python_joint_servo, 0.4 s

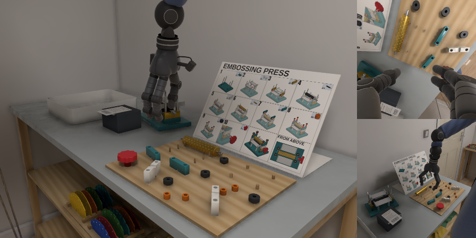R joints 91 54 -121 120 -54 -11 -55, 595 -267 159, 3 17 -99, -90 -42 -10, 76, tips 0 -50 177, 15 48 178, -15 48 178. Torso joints 913. Base. Camera 107 -975 389, 58 76 -29, 79 -61 0
arm.servo_j([1.595, 0.944, -2.108, 2.094, -0.942, -0.190, -0.956])
arm.gripper.move(0.076)
arm.move_thumb(0.000, -0.050, 0.177)
arm.move_index(0.015, 0.048, 0.178)
arm.move_middle(-0.015, 0.048, 0.178)
torso.move(0.913)
base.move(0.000, 0.000, 0.000)

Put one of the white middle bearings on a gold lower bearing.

arm.servo_j([1.588, 1.052, -2.176, 2.187, -0.985, -0.291, -0.961])
arm.move_index(0.015, 0.049, 0.178)
